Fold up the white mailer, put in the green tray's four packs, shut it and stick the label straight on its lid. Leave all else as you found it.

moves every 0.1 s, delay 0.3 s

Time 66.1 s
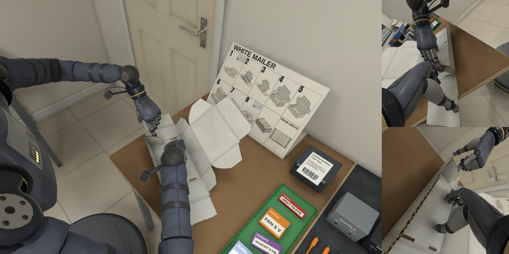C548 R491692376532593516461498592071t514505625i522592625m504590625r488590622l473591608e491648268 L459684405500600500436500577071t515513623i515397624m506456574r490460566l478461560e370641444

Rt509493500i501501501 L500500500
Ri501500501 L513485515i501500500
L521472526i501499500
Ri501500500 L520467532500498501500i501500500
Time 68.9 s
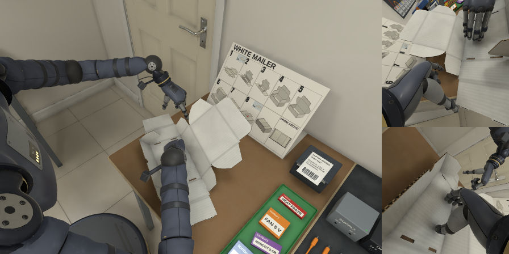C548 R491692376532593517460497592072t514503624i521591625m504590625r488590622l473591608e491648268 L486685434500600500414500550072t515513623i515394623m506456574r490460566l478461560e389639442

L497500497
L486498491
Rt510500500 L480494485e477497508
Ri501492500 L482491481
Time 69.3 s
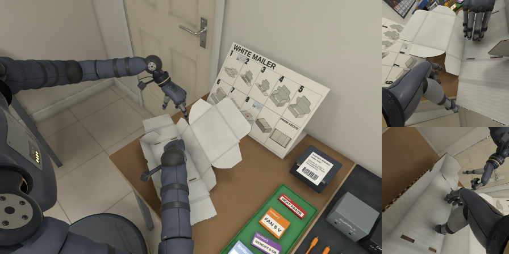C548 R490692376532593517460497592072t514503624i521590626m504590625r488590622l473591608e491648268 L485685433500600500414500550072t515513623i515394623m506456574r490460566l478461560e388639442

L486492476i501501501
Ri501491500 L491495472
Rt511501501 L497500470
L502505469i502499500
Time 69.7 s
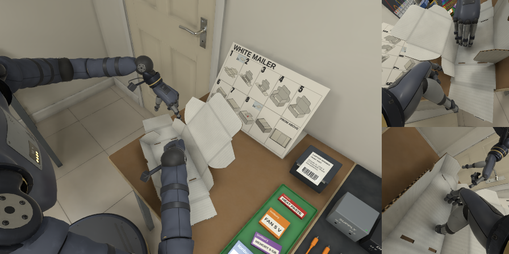C548 R490692376532593517460497592072t514503624i521590625m504590625r488590622l473591608e491648268 L476681426500600500413500550072t515513623i514395623m506456574r490460566l478461560e379639445

Rt511502501 L509509471
L517511475
Ri501490500 L524513482i502497499
Rt511503500 L528515490i501497499
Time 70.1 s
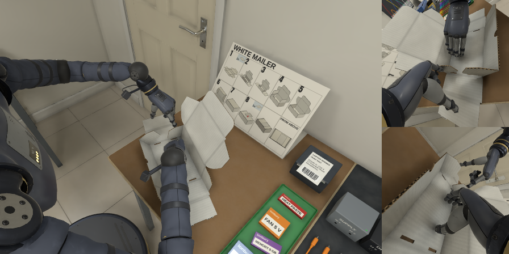C548 R490692376532593517460497592072t514503624i521590625m504590625r488590622l473591608e491648268 L476682413500600500413500550071t515513623i515396624m506456574r490460566l478461560e380641443

L524513496
L513508499i500496498
Ri501490501 L496495502i499496498
L478478505
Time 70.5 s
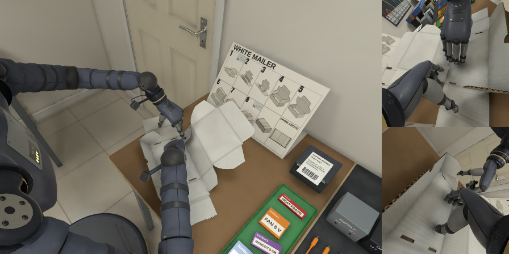C548 R491692376532593517460497592072t514503624i521590625m504590625r488590622l473591608e491648268 L484687408500600500414500550071t515513623i517396624m506456574r490460566l478461560e387644439

Rt510503501i501489501 L471467510500502500500t500498501i499499500
L474464514500505500500
Rt511504501 L484470519499510500500i499502500
L494481525498515500500t500489503i500512503m500500499r500499499l501500499
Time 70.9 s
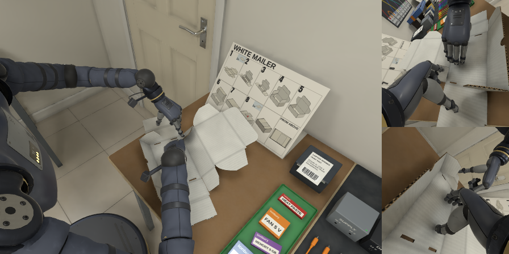C548 R491692376532593517460497592071t514504624i521590625m504590625r488590622l473591608e491648268 L479681409500600500414500551071t515513623i516396624m506456574r490460566l478461560e385643441

L500491526498517499500t500495501i500505501m500500501r500499500
L501496522498514499500t500494502i500507502m500500499
L501498514499509500500t500491502i500510502m500500497r500500498l500500498
Rt511505501i501489501 L502499506t500502499i500498499m500500501r500500501l500500501
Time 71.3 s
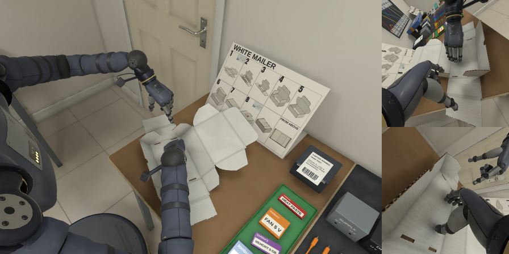C548 R491692376532593517460497592071t514504624i521590625m504590625r488590622l473591608e491648268 L473670419502600498425503567059t515504625i515404626m506456574r490460565l479461559e379636447

L503501502m500500502r500500501l500500501
Ri501488501 L503501501500500500500t500506498m500500502
hold
Li500499500
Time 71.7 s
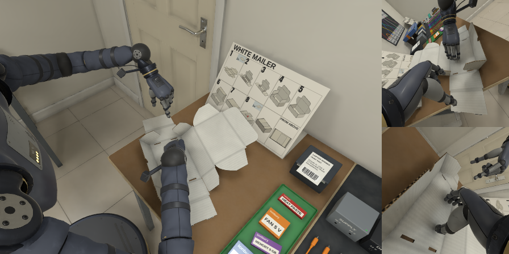C548 R491692376532593517460497592071t514504624i521590626m504590625r488590622l473591608e491648268 L472669422502600497431503572058t515503625i515404626m506456574r490460566l479461559e380635447

Ri502488500 Li500499500
Rt510506500 Lt500502500i501498500m500499511r500501505l500500501
Lt500504499i504496499m499491531r499499525l501503513
Ri501488499 Lt500505499i505495499m498463547r497473550l499491537
Lt500504499i504495499m498441537r497445549l495459546
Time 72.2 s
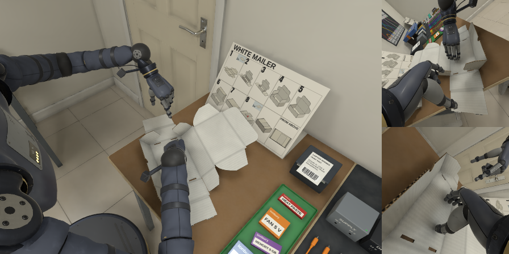C548 R491692376532593517460497592071t514504625i521590626m504590625r488590622l473591608e491648268 L472669422503600497431504572063t515506624i515400625m506457577r490460567l479461560e380635447

Lm499448518r498437527l491439529
Rt510506501 Li501499500m500473502r500465507l492447505
Lt500501500m500490499r501483498l499475496
Ri501490501 Lr500493498l501491496
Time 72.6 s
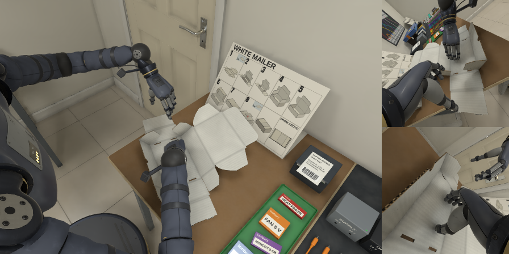C548 R491692376532593517460497592070t514504624i521588625m504590625r488590622l473591608e491648268 L472669422502600497431504572094t515511623i520394624m504411626r487423622l476438606e380635447

Rt510507501i501491501 Lm500498500
Ll500497498
Ll500497499
hold
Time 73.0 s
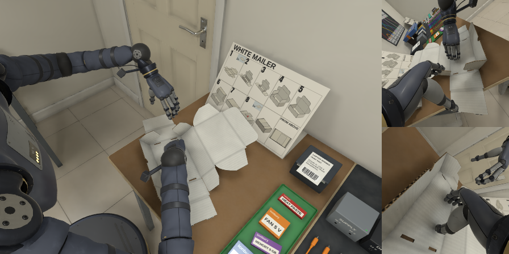C548 R491692376532593517460497592070t514504624i521588625m504590625r488590622l473591608e491648268 L472669422503600497431504572096t515512623i521394624m504393625r487394622l472399604e380635447

Ll500499500
Ri501492500
Lt500498501i500502501m500502500r500502500l500501501
R503511494i501492501 L503501497501503500500
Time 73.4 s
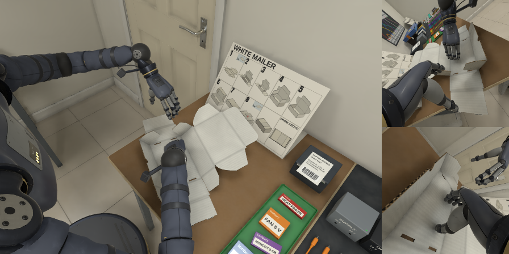C548 R491692376532593517460497592070t514504624i521588625m504590625r488590622l473591608e491648268 L472669422503600497431504572096t515513623i521394624m504393625r487393621l472396602e380635447

R504499492t510505500i501493501l499501500 L504500492502507498500i500504501r500502500
R505481489499501503500 L505498485503511496500t500497501r500504500l500503502
R506462486499503503500 L504495479504514495500t500488503i500507502m500504501r500507500l500505503
R506457483498506506500t496493500i499508500m500503500r500503500l500503499 L503494475505516494500t500495501i500505500m500505500r500505500l500501501
R507469479497510510500t492497500i499505499m500497500r500498500l500497501 L504496474505516493500t500496500r500505500l500503502
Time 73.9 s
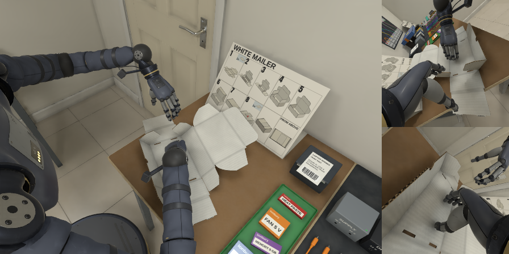C548 R492689373530594515461498592061t523510625i522582626m504590625r488590622l472592608e493646266 L474669419505600499438504578096t515510624i521398625m504395625r487396621l472398603e382635447

R509480477496512513500t492490500i499512499m500505500r500505500l500504498 L508503470505514492500i500501499m500504500r500504500l500503502
R509485477496512513500t496497500i500504499m500501500r500501500l500501500 L513510464505512491500t500499499i500502499m500505500
R509486476496513513500t498490500i500510500m500509500r500509500l500507497 L516517460504508490500t500498500i500502500m500505500
R509487473496514512500t499497500i500502500m500502500r500502500l500502499 L516523459504503490500t500494501i500504501m500501500
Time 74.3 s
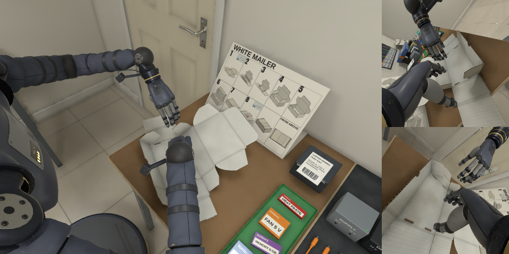C548 R495675365519598508474497596070t517504625i521589626m504590625r488591622l472592608e496639260 L476667408516599505457503590086t515503625i521404626m504401625r487404621l472402606e387636445

R508491465497514510500t500492499i500506500m500508500r500508500l500506497 L514531467503500492500t500499500i501500500m500501500e505518485
R508495456498514507500t500497500i500504500m500503500r500503500l500503499 L510539476502500494500t500497500i500502500m500501500e501518486
R508498450499514504500t500492499i500506500m500508500r500508500l500506497 L505539487501500496500t500491500i500505500m500504500
R507500449499514501500t500498500i500502500m500502500r500502500l500501499 L501533495t500501500i500499500m500501500
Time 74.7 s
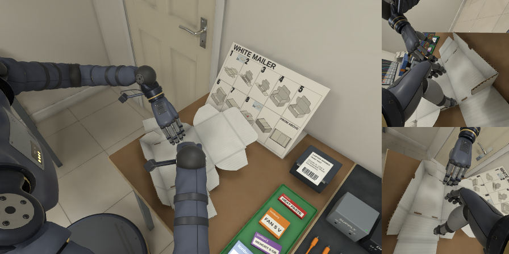C548 R497670355505600502491499600084t515497625i521596626m504596625r488597622l472597606e496636253 L483675393528596508464502593079t515499625i521407626m504404625r487405621l472406607e391642440

R505500456499511500500t500495499i500505499m500506500r500505500l500504498 L500525500
R504500465500509500500 L500521501t500506499
R503500479l500502499 L500518501
R502501492499502500500 L499521501
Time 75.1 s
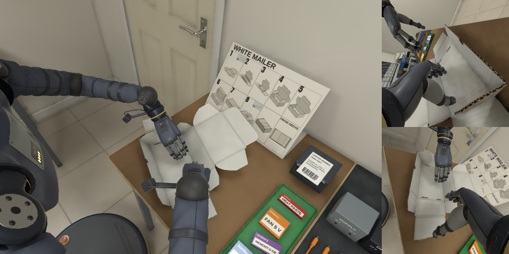C548 R500669332500600500513500599096t515490624i521603625m504603626r487604622l472602603e487622229 L485691388532594510464503593076t515498625i521407626m504406625r487405621l472406607e390649434

L499522502
L500522504t503498501
R504502502500500501500 L501522504t505498501i503498500
hold
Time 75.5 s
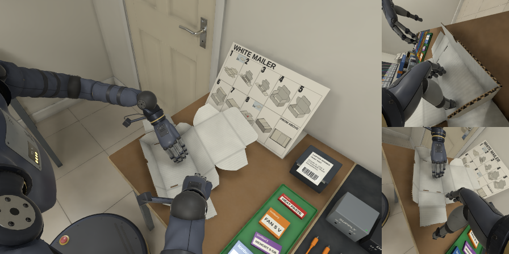C548 R500669326501600500518500598096t515488623i521604625m504606626r487607622l472604602e485617224 L485692388535593510464504593081t511502624i519407625m504406625r487405621l472406607e389650433

L501522504t506497501i503497500
Lt507496501i504496500
hold
R504502502 Lt508496501i505496500
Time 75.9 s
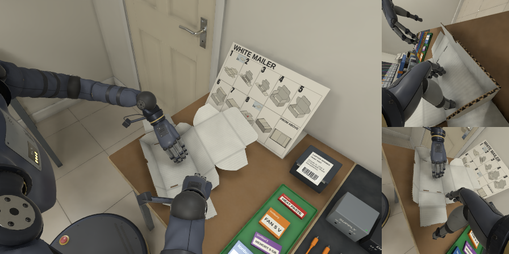C548 R500669326500600500518500598096t515488623i521604625m504606626r487607622l472604602e485617224 L485692388535593510464504593081t512502624i519407625m504406625r487405621l472406607e389650433

R505503502 Lt508496502
R507504503 Lt508495502i505496500
Lt508495502
R504502503 Lt508495501i504495500
Lt509495501
Lt504498501i502499500
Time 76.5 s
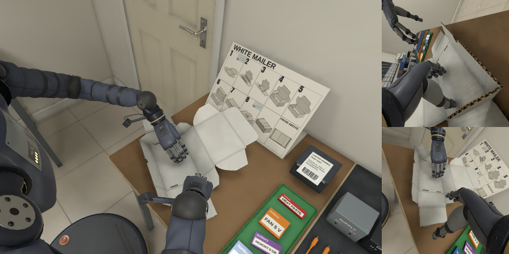C548 R501669326500600500518500598096t515488623i521604625m504606626r487607622l472604602e485617224 L485692388535593510464503593080t513502624i521407625m504406625r487405621l472405607e390650433

Lt502494501i500502500m500502500
Lt502490501i500505501m500503500
Lt502488501
Lt503489501
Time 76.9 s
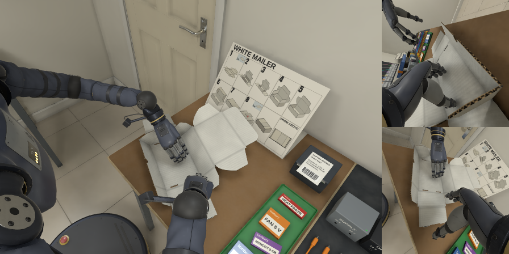C548 R501669326500600500518500598096t515488623i521604625m504606626r487607622l472604602e485618224 L485692388535593510464503593080t513502625i520407625m504406625r487405621l472405607e390650433

R504502502m500499500
Ri498502499m500482499r500493501l500499501
Ri496501499m500456487r500465497l501481506
Ri495501499m501444463r502438472l505449499
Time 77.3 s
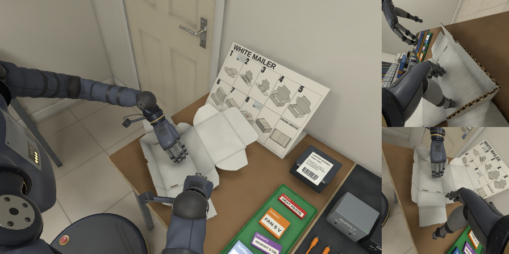C548 R501669326500600500518500598096t515488623i521604625m504606626r487607622l472604602e485618224 L485692388534593510464503593079t511502624i519407626m504409625r487405621l472405607e389650433

Ri496502499m502460455r502447451l507438471
Rm502482468r503472451l505459453
Rm501496488l502486463
Rm500498493l500500483
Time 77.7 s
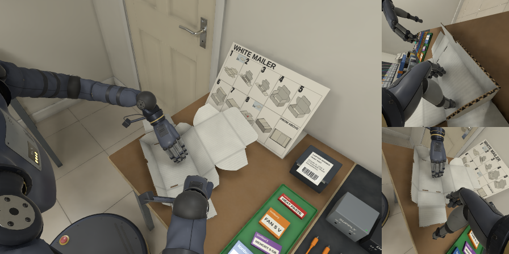C548 R501669326500600500518500598074t515488623i517602625m505553600r488554607l475566607e485618225 L485692388535593510464504593079t511502624i519408626m504409625r487405621l472405607e389650433

Rr500501497
Rm500500496r500500498l500501497 Lt504491501i502503500
Rr500500499l501500498 Lt504493501i502502500m500499500
Rr500500499 Lt504494501i502501500
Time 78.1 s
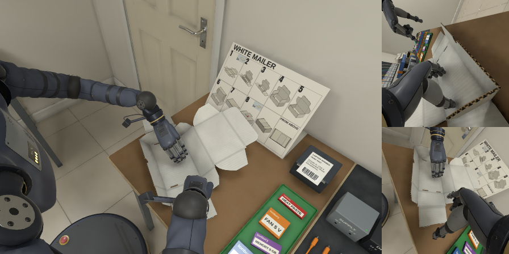C548 R501669326500600500518500598072t515488623i515605624m506544577r490540568l478538562e485618224 L485692388535593510464504593079t511502624i519408626m504409625r487405621l472405607e389650433

Rl500500499 Lt504495501m500498500
Lt504496501i502500501
hold
Lt504497501i502499501m500499500
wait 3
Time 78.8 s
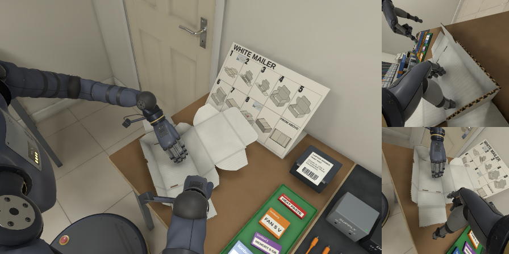C548 R501669326500600500518500598072t515488623i515605624m506544574r490540566l478539559e485618224 L485692387535593509464504593080t511503624i518408626m504407625r487405621l472405607e389650433

Lt504495501i502500500
Lt504494501m500501500
Lt504493501
Lt504494501
Lt504495501i502500500
Lt504496501m500499500
Lt504497501i502499500
hold
hold
Lt504497501
hold
hold
hold
hold
hold
Lt504498501
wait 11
R514506503
R526510505
R538515507
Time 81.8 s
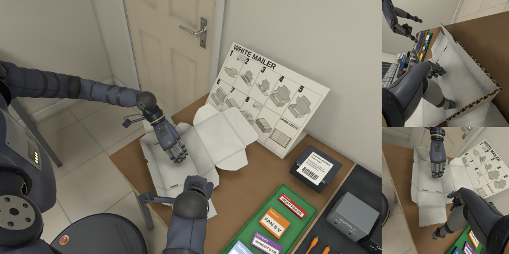C548 R501669326500600500518500598072t515488623i515605624m506544574r490540566l478539559e485618225 L485692387534593510464503593081t511503624i518408625m504406625r487405621l472405607e389650433

R545520508500502501500
R545527511499505501500
R540531514499506500500
R531530518500506499500
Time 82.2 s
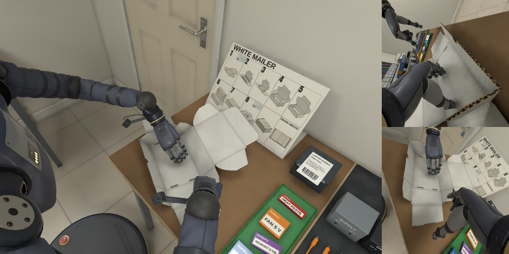C548 R512673328500600500518500598072t515488623i515605624m506544574r490540566l478539559e487623229 L485692387534593510464503593081t511503624i518408625m504406625r487405621l472405607e389650433

R522526521500506499500
R509519524e505514521
R500513524e505510518
R498508516
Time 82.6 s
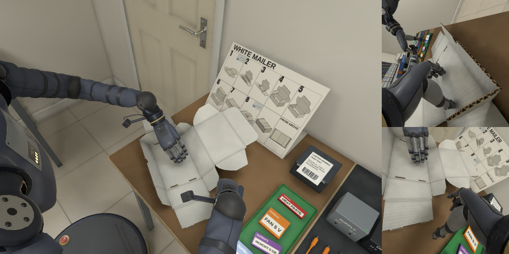C548 R526684333500600500526500597072t515488623i515605624m506544574r490540566l478539559e490632239 L485692387534593510464503593081t511503624i518408625m504406625r487405621l472405607e389650433

R499504507
R491498498
R480494494
R476489498
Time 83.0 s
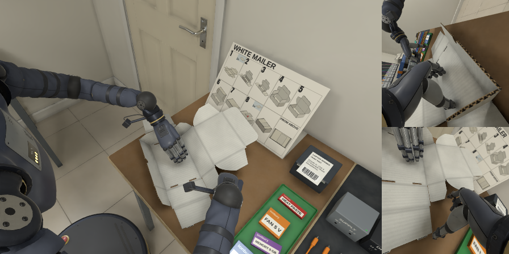C548 R526688340500600500528500596072t515488623i515605624m506544574r490540566l478539559e491635244 L485692387534593510464503593081t511503624i518408625m504406625r487405621l472405607e389650433

R476486506
R477488513
R478492518i503501500
R478499523
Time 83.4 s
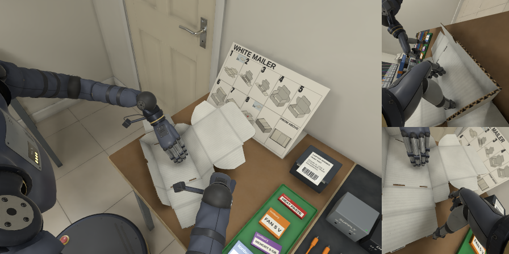C548 R517684339501600500529500596072t515488623i513605624m506544574r490540566l478539559e490633240 L485692387535593510464503593081t511504624i518408625m504406625r487405621l472405607e389650433

R481505526
R488511530
R494516533i505507498
R499522534i506514496
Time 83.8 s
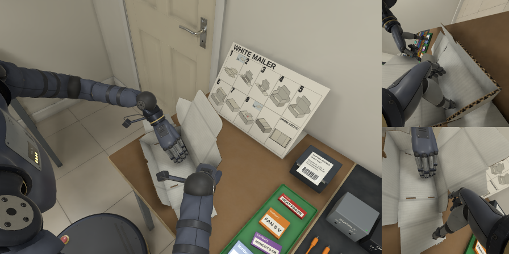C548 R508681345501600500529500596070t515488623i513602625m506544574r490540566l478539559e491637245 L485692387534593510464503593081t511504624i518408625m504406625r487405621l472405607e389650433

R500527535i506523494
R494525530i507532492 L500521507i503495501
R490512521i508537489
R483490505499495503500i509540487
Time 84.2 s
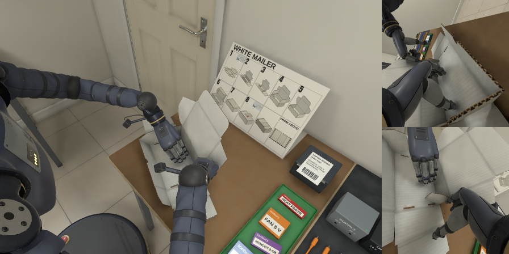C548 R510685352503600501533498594060t515488623i512582628m506543574r490540566l478539559e491643253 L485692387535593509465504594083t512507623i518412625m504406625r487405621l472405607e389650433

R482471491499498503500i511533487
R492465496500505502500i513531486 L499522500
R503473504499512502500i515525488
R511480510498516502500i514520490 L499522500
